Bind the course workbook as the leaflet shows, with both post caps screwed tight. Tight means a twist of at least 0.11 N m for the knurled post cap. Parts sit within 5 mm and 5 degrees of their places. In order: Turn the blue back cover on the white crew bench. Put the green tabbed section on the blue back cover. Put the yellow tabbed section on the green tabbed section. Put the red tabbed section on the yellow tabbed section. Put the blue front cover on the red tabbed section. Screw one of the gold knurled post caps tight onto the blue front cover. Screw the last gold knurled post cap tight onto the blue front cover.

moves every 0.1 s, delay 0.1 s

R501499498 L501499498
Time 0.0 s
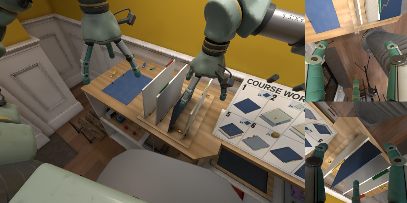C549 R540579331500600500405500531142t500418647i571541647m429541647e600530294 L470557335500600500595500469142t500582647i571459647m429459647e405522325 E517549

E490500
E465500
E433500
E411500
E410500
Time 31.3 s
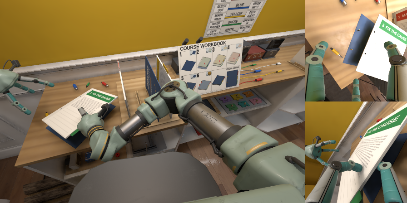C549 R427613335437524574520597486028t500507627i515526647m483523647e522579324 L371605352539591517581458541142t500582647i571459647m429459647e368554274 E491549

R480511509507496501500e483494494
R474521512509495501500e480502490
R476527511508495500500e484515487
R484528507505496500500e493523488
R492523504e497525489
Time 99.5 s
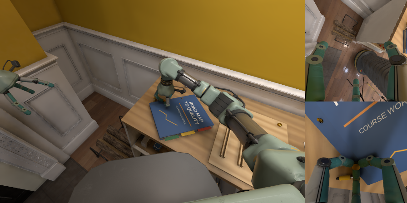C549 R519642373500600500418500443012t500486631i512507630m489507630e569592324 L370605352539591517581458541142t500582647i571459647m429459647e368555274 E491549

R502500499500578500500e501494503
R502500498500578500500
R502500498500577500500
R502500498500577500500
R501500498501577500500
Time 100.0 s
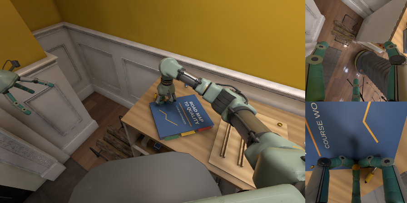C549 R519641373500600500410500544012t500486631i512507630m489507630e570589325 L370605352539591517581458541142t500582647i571459647m429459647e368555274 E491549

R501500498501578500500e500495502
R501500498501578500500
R501500498500578500500
R501500498500577501500
R501500498500577501500
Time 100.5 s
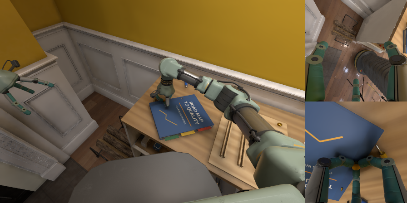C549 R519641373501600500495500600012t500486630i512507630m489507631e572585326 L370605352539591517581458541142t500582647i571459647m429459647e368555274 E491549

R501500498500578500500
R501500498500578500500e498493503
R501500499500574500500
R501500499500554500500
R501500499500531500500
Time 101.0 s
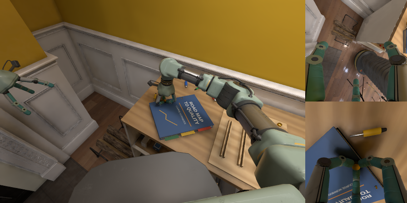C549 R519642373500600500583500555012t500486630i512507630m489507631e573582327 L370605352539591517581458541142t500582647i571459647m429459647e368555274 E491549

hold
hold
Rt500505498i492496496m507493494
hold
R500499499500499500500t500503499i496498498m504496497
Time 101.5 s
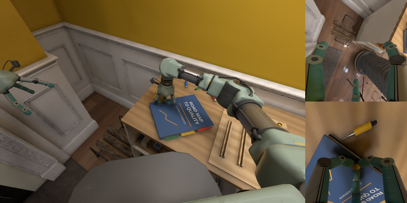C549 R519642373500600500592500539012t500486631i512507630m488507631e573581328 L370605352539591517581458541142t500582647i571459647m429459647e368555274 E491549

R500497499500497500500t500500499i500499500m501500500
R500496499500484500500t500498500i501500500m499501500
R500496499500461500500t500497500i502501500m498502500
R500496499500440500500t500497500i503501500m498502500
R501496499500427500500m499502499
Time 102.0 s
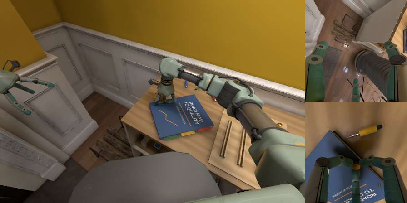C549 R518641373501600500580500560017t500483631i514508631m486508632e573581327 L370605352539591517581458541142t500582647i571459647m429459647e368555273 E491549

R501497499500423500500m499501499e494512497
R501498499500421500500
R501499499500421500500t500499500i501501500m499501500
R502499499500420500500t500498501i501501501m498501501
R502499499500420500500i502501501
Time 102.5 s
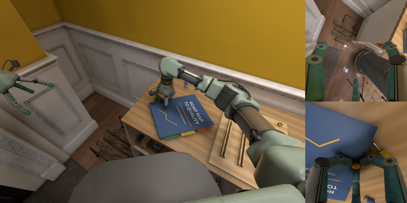C549 R519640373500600500476500597022t500481631i516509631m484510631e572585326 L370605352539591517581458541142t500582647i571459647m429459647e368555273 E491549

R501499499500420500500m498501501
R501499499500420500500t500499501m498500501e491511497
R501499499500421500500i501501501m499500501
R501499499500421500500
R501499499500421500500
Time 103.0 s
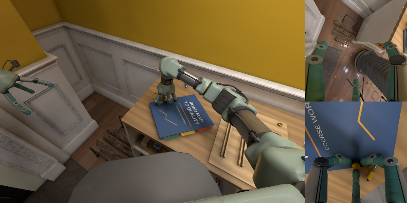C549 R519640373500600500406500533025t500479633i518510632m482510632e571588325 L370605352539591517581458541142t500582647i571459647m429459647e368555274 E491549

R501498499500420500500e491510497
R501498498500420500500
R501499498500420500500
R501498498500420500500
R501499499500421500500
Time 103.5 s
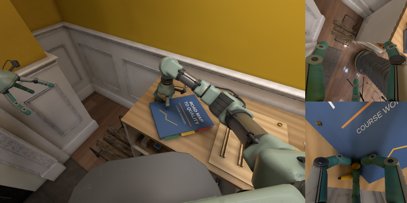C549 R519640373500600500428500431026t500479633i518511633m482510632e569592324 L370605352539591517581458541142t500582647i571459647m429459647e368555274 E491549

R501499499500421500500e489509497
R501499499500421500500
R500498499500420500500
R501498499500420500500
R501499498500420500500e490509496
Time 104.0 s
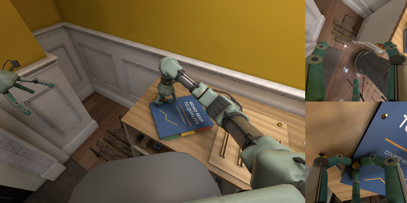C549 R519640373500600499539499408026t500479633i518511633m482510632e566595322 L370605352539591517581458541142t500582647i571459647m429459647e368555274 E491549

R502499498500420500500
R501499498500420500500
R502499498500434500500
R501499499500457501500
hold
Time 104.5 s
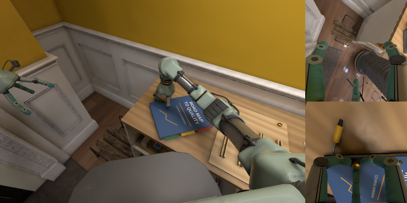C549 R519641373501600500598499480026t500479633i518511633m482510632e564598321 L370605352539591517581458541142t500582647i571459647m429459647e368555274 E491549

R501498499
hold
hold
R501498499500502500500t500505500i496498500m503498500
R501497499500505500500i496497500m504498500
R500497499500510500500t500505500i496497500m504498500
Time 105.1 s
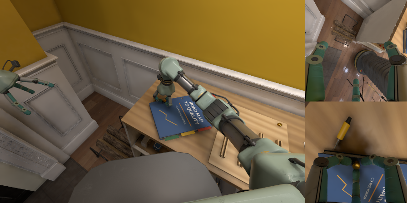C549 R519641373500600500599500486025t500480633i518510633m482510632e564599321 L370605352539591517581458541142t500582647i571459647m429459647e368555274 E491549

R501497499500518500500t500499500i499499500m501500500e496499501
R501498499500536500500t500502499i496498498m503498498
R501498499501555500500t500504497i493496495m506496496
R501498499501569500500
R501498499501575500500t500504497i493497495m506496496e502493504
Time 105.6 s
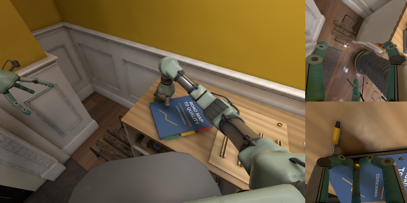C549 R519640373500600499589499454015t500485632i514507632m487508632e564598321 L370605352539591517581458541142t500582647i571459647m429459647e368555274 E491549

R501498499500577500500t500504497i492497495m507496495
R500498499500577500500t500505497i491496494m508495494
R500497499500577500500t500506497i490496494m509495494
R501497499500577500500e501493504
R501497499500578500500
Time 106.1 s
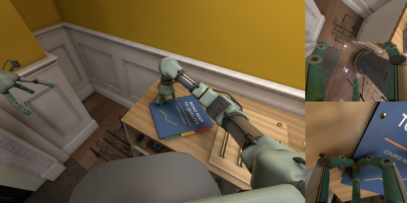C549 R519641373500600500505500400013t500486631i513507631m488508631e567595323 L370605352539591517581458541142t500582647i571459647m429459647e368555273 E491549

R501497499501578500500
R501497499501578500500m508494494
R501497499501578500500
R501497499500578501500e501492504
R500497499500578501500
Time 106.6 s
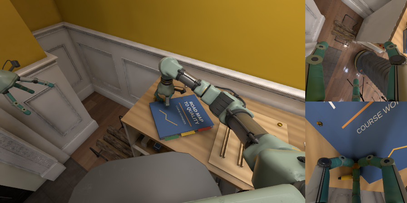C549 R519640373500600500414500448013t500486631i513506632m488508631e569591324 L370605352539591517581458541142t500582647i571459647m429459647e368555273 E491549

R500497499500577500500
R501497499500577500500
R501497499500577500500
R501498499500578500500e500492503
R501498499500578500500
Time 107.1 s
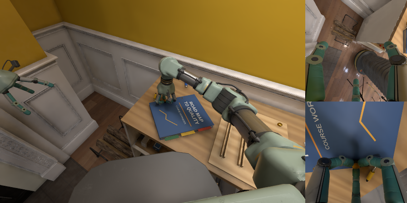C549 R519640373500600500413500550013t500485632i513506632m487507631e571587325 L370605352539591517581458541142t500582647i571459647m429459647e368555273 E491549

R501497499500578500500
R501497499501578500500
R501497499501578500500
R501497499501577500500e500492503
R501497499500577501500
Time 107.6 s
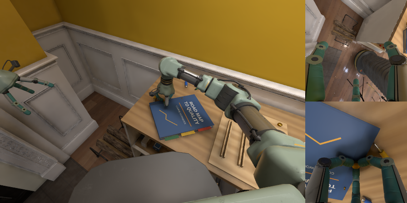C549 R518640373501600500503500600013t500485632i513506632m487507631e572584327 L370605352539591517581458541142t500582647i571459647m429459647e368555273 E491549

R501497499500577501500i491497494
R501497499500574500500
R501497499500554500500
R501497499500531500500
hold
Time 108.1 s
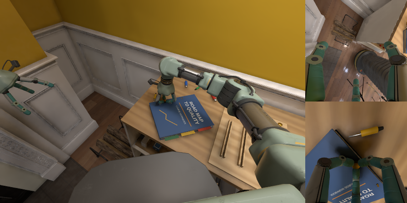C549 R518640373501600500586500551013t500486632i512507632m487507631e573580328 L370605352539591517581458541142t500582647i571459647m429459647e368555273 E491549

Rt500503498i495499497m506497496
hold
hold
R502498499501498500500t500502499i497499498m503498498
R502498499501493500500t500501500i500499500m500499500
R501498498500473500500t500499500i501500500m499500500
